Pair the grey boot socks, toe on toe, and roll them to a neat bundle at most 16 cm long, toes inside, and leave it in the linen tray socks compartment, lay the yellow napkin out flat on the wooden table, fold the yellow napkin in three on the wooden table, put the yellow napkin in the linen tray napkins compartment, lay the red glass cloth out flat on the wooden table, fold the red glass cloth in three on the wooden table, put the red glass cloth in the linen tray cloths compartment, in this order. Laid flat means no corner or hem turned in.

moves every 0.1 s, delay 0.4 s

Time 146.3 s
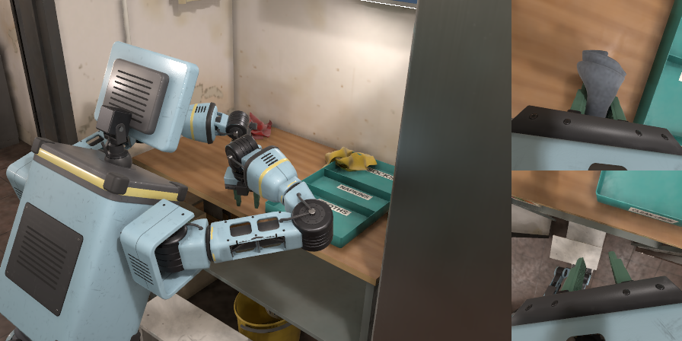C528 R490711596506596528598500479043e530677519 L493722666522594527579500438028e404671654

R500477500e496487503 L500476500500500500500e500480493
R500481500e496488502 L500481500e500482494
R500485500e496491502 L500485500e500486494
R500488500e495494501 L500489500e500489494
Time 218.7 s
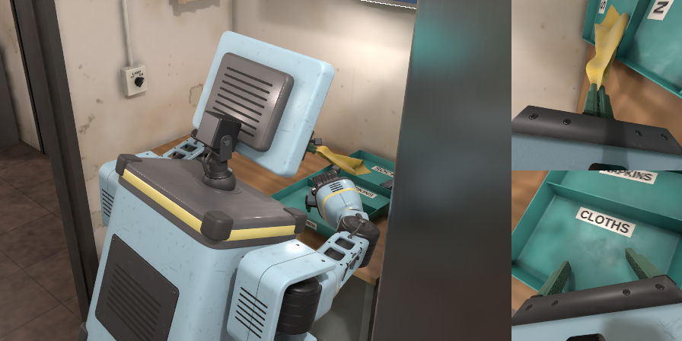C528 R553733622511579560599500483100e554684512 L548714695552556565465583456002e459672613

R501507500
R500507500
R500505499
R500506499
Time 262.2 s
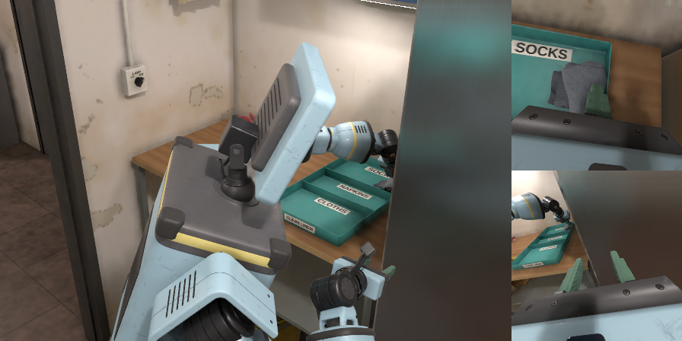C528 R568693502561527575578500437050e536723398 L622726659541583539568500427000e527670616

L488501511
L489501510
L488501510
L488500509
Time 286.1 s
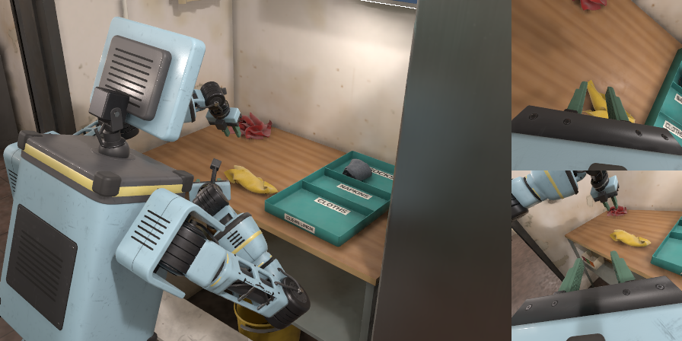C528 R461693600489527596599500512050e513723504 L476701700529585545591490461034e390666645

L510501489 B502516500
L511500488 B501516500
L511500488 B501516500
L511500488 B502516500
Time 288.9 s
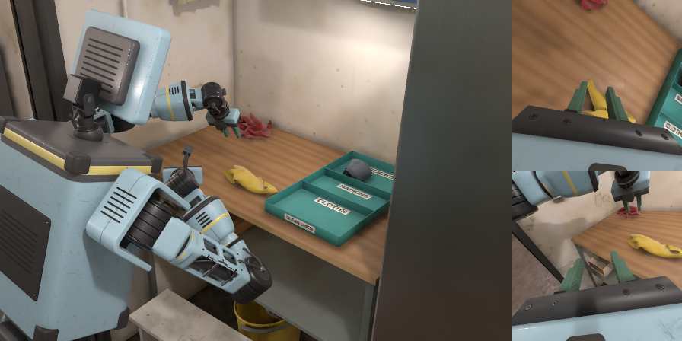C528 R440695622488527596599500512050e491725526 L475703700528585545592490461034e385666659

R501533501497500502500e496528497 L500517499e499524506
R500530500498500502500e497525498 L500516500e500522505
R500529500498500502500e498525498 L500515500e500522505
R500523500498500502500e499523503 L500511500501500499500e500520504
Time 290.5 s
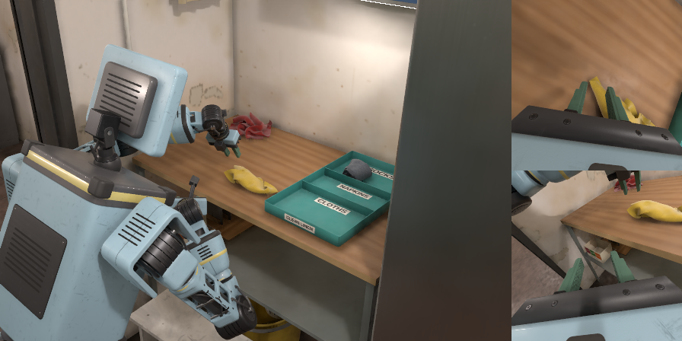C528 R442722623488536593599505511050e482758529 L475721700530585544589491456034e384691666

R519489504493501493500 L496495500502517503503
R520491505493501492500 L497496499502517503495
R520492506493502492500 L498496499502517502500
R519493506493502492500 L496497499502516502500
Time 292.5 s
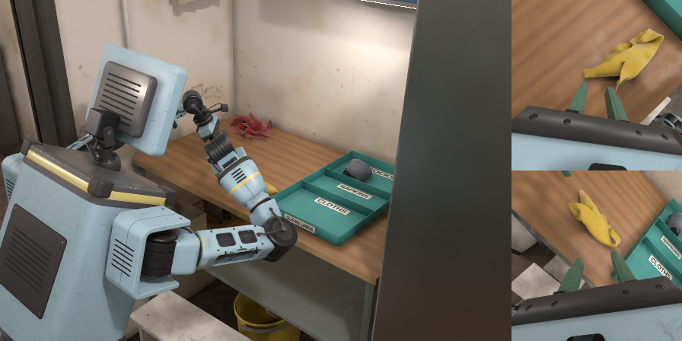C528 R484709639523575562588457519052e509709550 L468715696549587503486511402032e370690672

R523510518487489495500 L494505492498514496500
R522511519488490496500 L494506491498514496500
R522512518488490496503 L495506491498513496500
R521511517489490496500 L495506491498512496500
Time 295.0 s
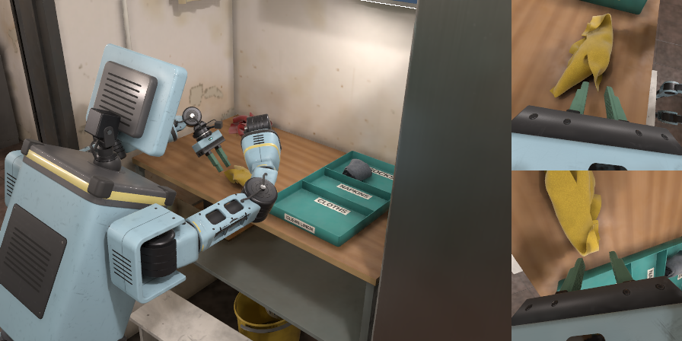C528 R508720659518594528563467571046e496691570 L468728685554578468438511422030e370703671

L502503499
hold
L500500500
L500500500500500499496
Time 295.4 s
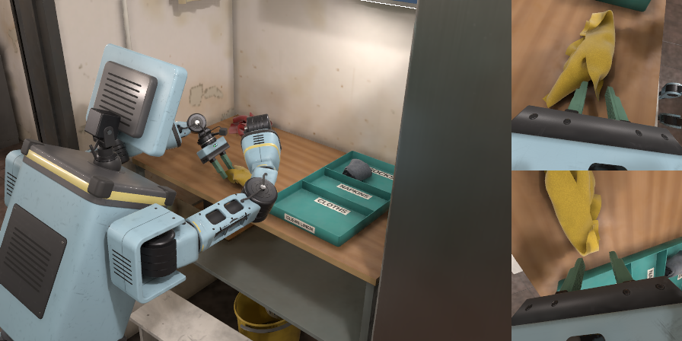C528 R508720659518594528563467571046e496691570 L472733682554578468438510422033e373705669

L500500500
hold
hold
L500500500500500501494
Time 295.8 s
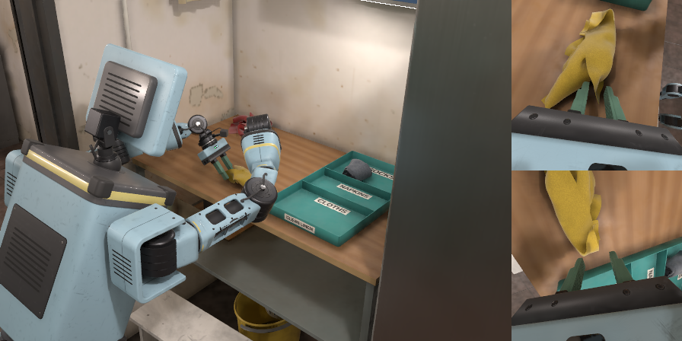C528 R508720659518594528563467571046e496691570 L473734682554578468438510422028e374705669

hold
hold
hold
L500500500500500499492
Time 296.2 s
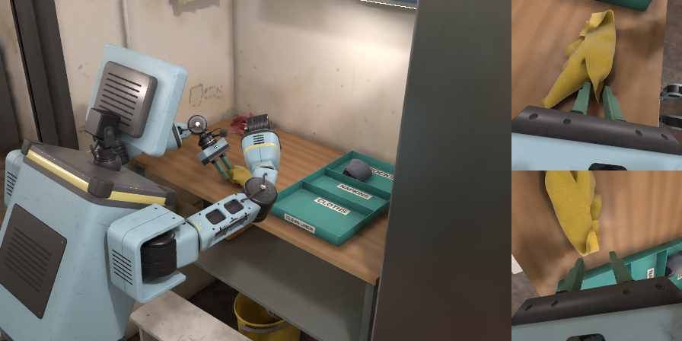C528 R508720659518594528563467571046e496691570 L473734682555577468438511422019e373705669

hold
hold
hold
hold
hold
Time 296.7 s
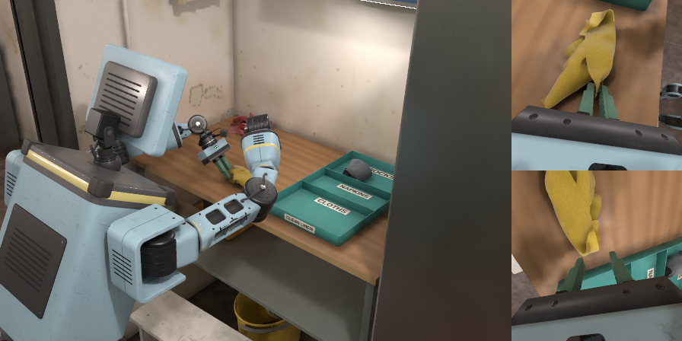C528 R508720659518594528563467571046e496691570 L473734682555577468438511422010e373705669

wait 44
L500500500500500501496
hold
L500500500500500500500
hold
L500500500500500500495
hold
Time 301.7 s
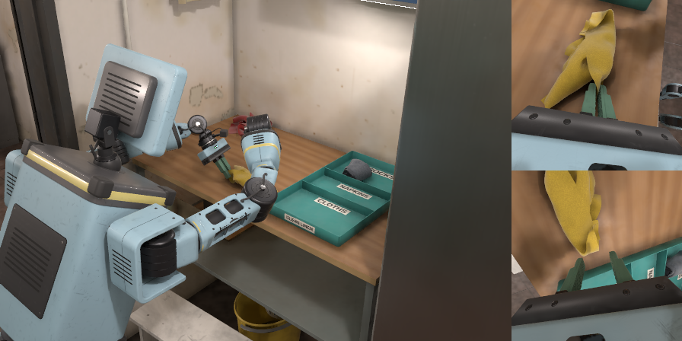C528 R508720659518594528563467571046e496691570 L473734682554578468438510422003e373705669

hold
hold
hold
hold
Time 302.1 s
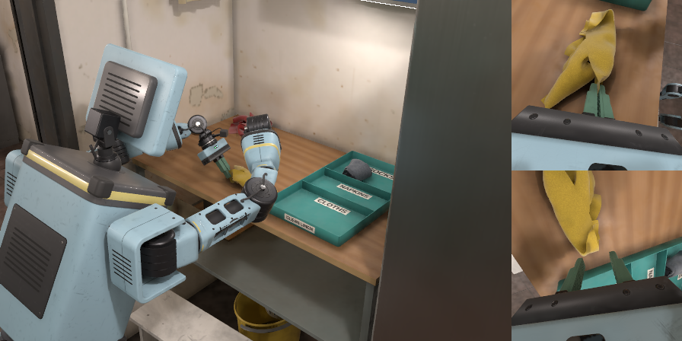C528 R508720659518594528563467571046e496691570 L473734682554578468438510422002e373705669

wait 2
R501498497503502500500 L499494501502499500500
R502494494506504501500 L497487501504498500500
R504491490509505502500 L495480502506497500500
R503489487511506502500 L495475503507497500500
R503487485513508502500 L494470503509497501500
R501485485515509503500 L494467503510496501500
R499486486515509503500 L495465503510496500500
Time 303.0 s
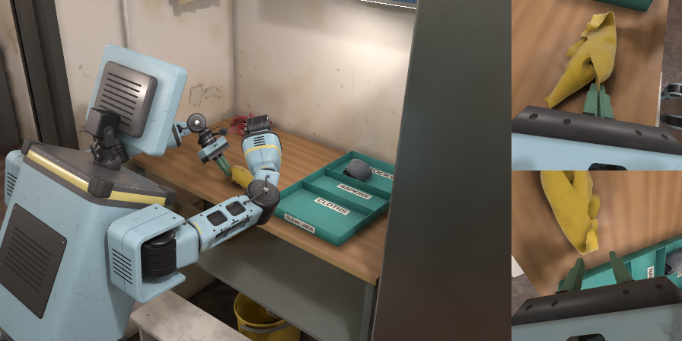C528 R509719658519593531565465567046e499692567 L472732682555578471440513421002e372704670

R497486487515508504500 L497464502511496500500
R495486489515506506500 L498464502512496501500
R495487489515505508500 L499463502512496500500
R494487489515504508500 L499463502512496500500
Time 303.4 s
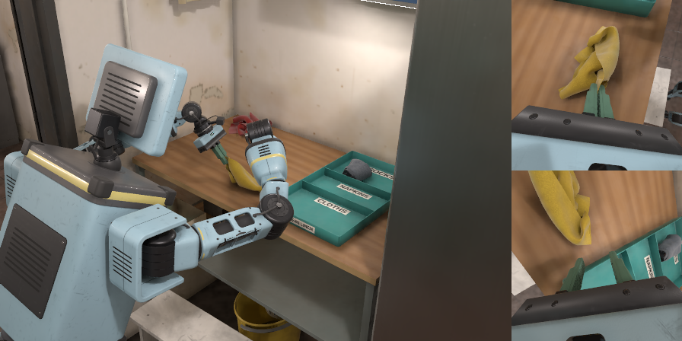C528 R510714652520587544572456554046e508697556 L470721683555582482443521421002e369697672

R492486489516504508500 L499463502512496500500
R492486489516504508500 L500462501512496500500
R492488489515504509500 L500462500513497500500
R492489490515503509500 L500464500513497500500
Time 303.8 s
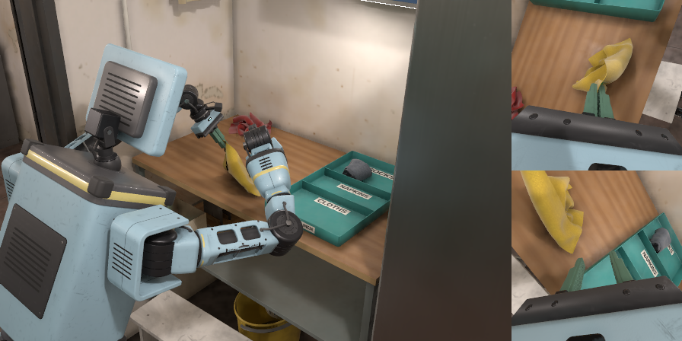C528 R508707646519575563582452533046e513703545 L469703684555583502448536422002e368687673

R492490492515503509500 L500465500512496500500
R492491493514502510500 L500465500511497500500
R491492493514500512500 L500465501510498501500
R491492494514499512500 L501467501510498501500
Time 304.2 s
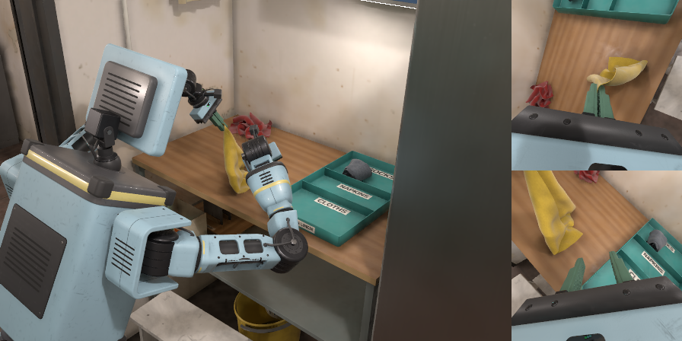C528 R505701641515560578589457516046e515710536 L468687685555581520452550428002e370677671

R490493495513499512500 L502468500510498501500
R489494496513499512500 L502468500510498500500
R488494497513499512500 L502468500509499500500
R489495498512499512500 L502471500509499501500
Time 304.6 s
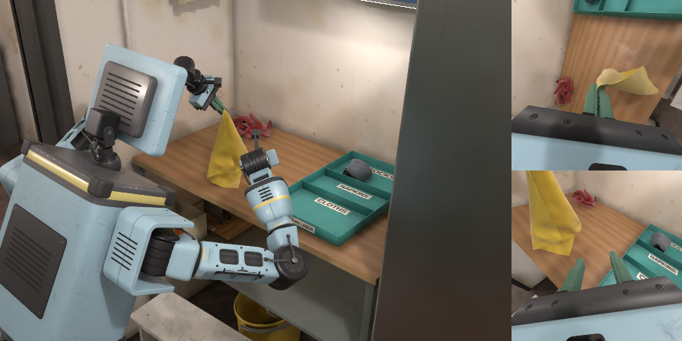C528 R501697638510546588594467506046e515718528 L468673685553577535455560434002e372667668

R491496499511500510500 L502475499508498501500
R492497499509500508500 L502481499507499500500
R494498499506500506500 L501486500505499500500
L501492501
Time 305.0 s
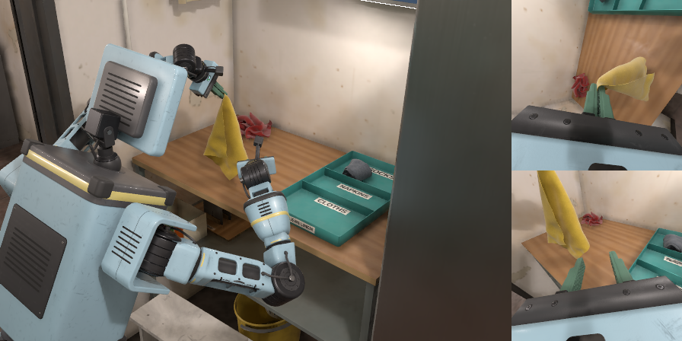C528 R497694636502529596599485503046e512727524 L469659685551572547456569442002e376659664

hold
hold
hold
R500500500501500500500
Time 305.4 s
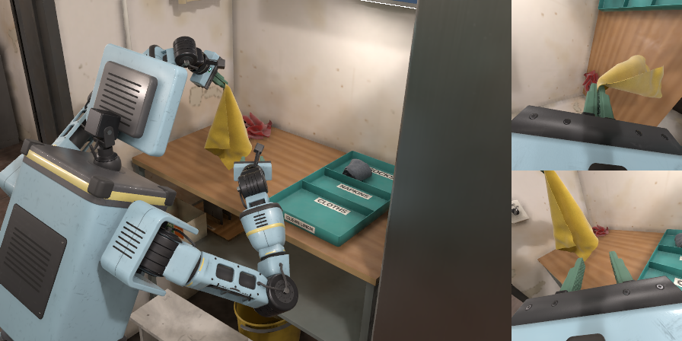C528 R493693635498513599600500502046e508734522 L470648685549566556456575450002e378653660

hold
hold
hold
hold
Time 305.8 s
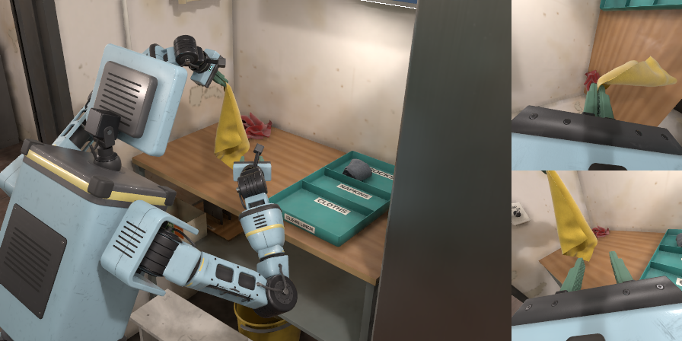C528 R493693635498513599600500502046e507734522 L470648685549566556456575450002e378653659

hold
hold
hold
hold
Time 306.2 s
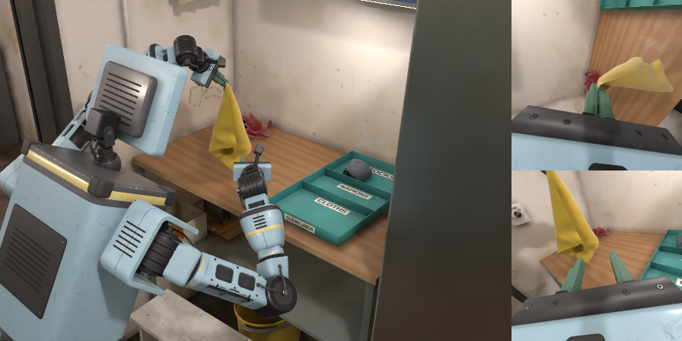C528 R493693635498512599600500502046e507735522 L470648685549566556456575450002e378653659

hold
hold
hold
hold
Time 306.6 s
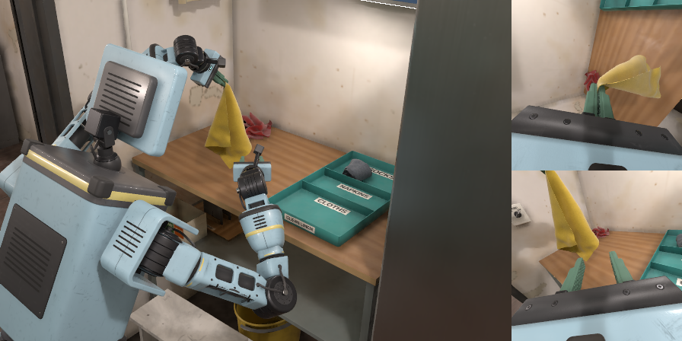C528 R493693635498512599600500502046e507735522 L470648685549566556456575450002e378653660

hold
hold
hold
hold
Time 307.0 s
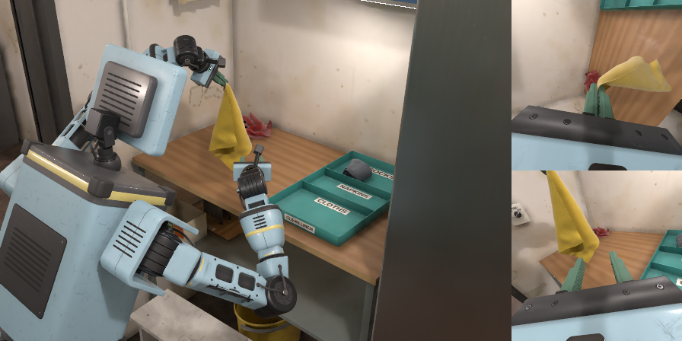C528 R493693635498512599600500502046e507735522 L470648685549566556456575450002e378653660

hold
hold
hold
hold
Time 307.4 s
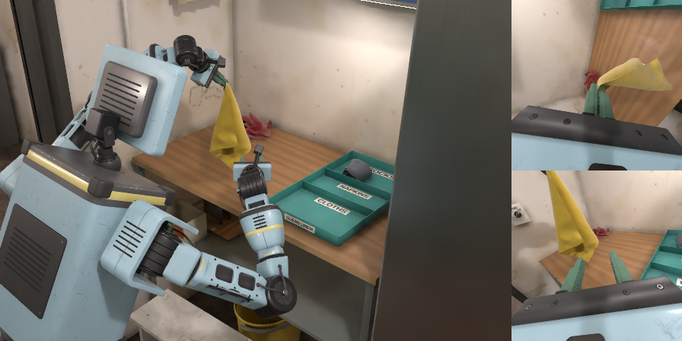C528 R493693635498512599600500502046e507735522 L470648685549566556456575450002e378653660

hold
hold
hold
hold
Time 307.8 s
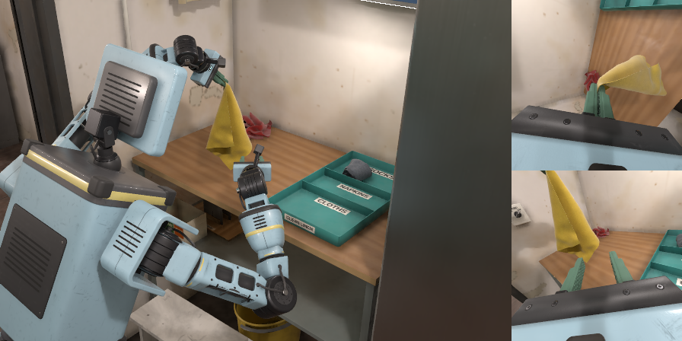C528 R493693635498512599600500502046e507735522 L470648685549566556456575450002e378653660

hold
hold
hold
hold
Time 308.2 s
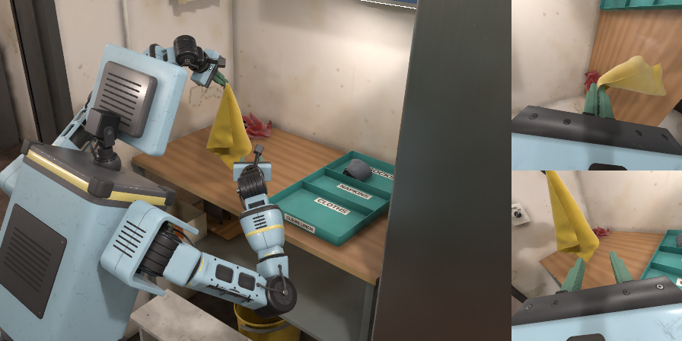C528 R493693635498512599600500502046e507735522 L470648685549566556456575450002e378653660

hold
hold
hold
hold
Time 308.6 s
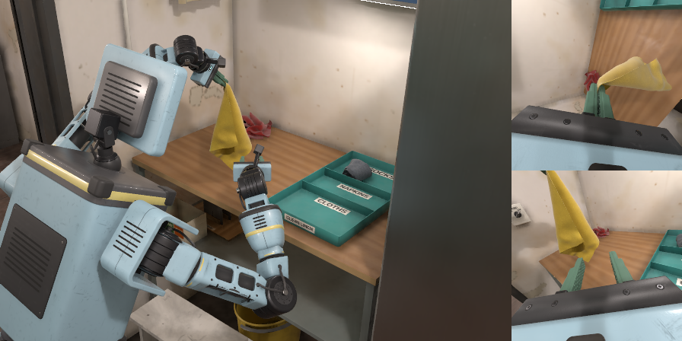C528 R493693635498512599600500502046e507735522 L470648685549566556456575450002e378653660

hold
hold
hold
hold
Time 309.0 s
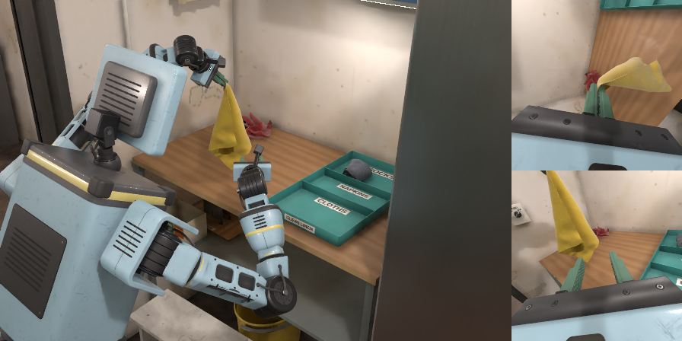C528 R493693635498512599600500502046e507735522 L470648685549566556456575450002e378653660

hold
hold
hold
hold
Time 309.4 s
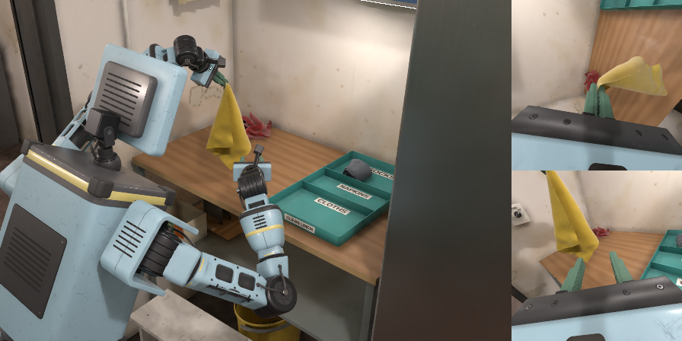C528 R493693635498512599600500502046e507735522 L470648685549566556456575450002e378653660

hold
hold
hold
hold
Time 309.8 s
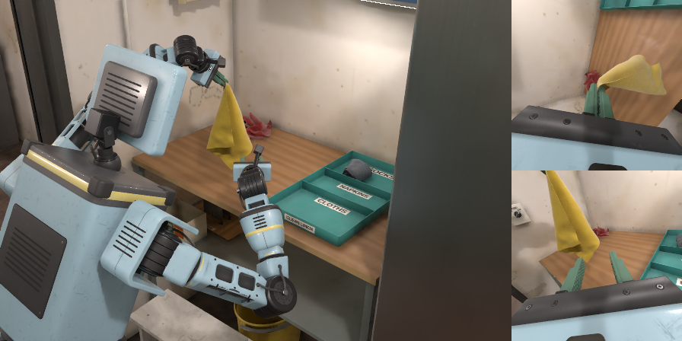C528 R493693635498512599600500502046e507735522 L470648685549566556456575450002e378653660

hold
hold
hold
hold
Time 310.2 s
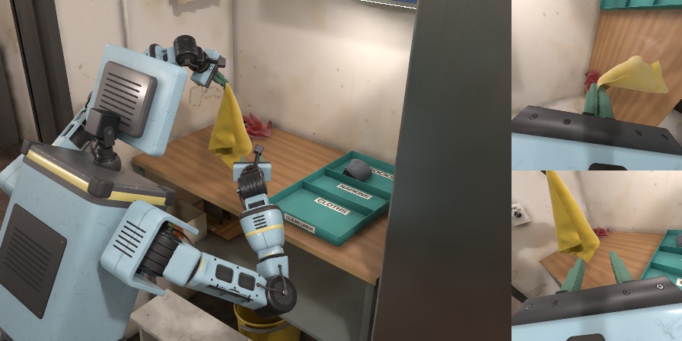C528 R493693635498512599600500502046e507735522 L470648685549566556456575450002e378653660

hold
hold
hold
hold
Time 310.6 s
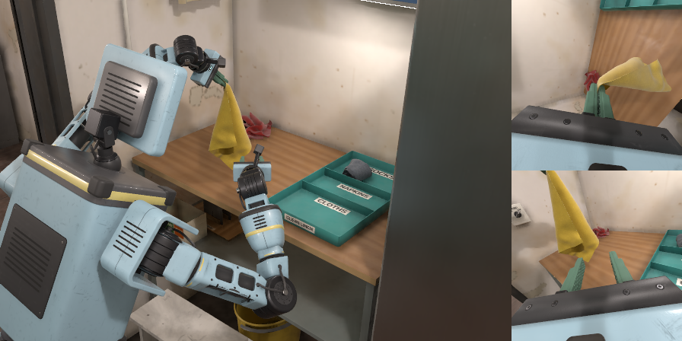C528 R493693635498512599600500502046e507735522 L470648685549566556456575450002e378653660

hold
hold
hold
hold
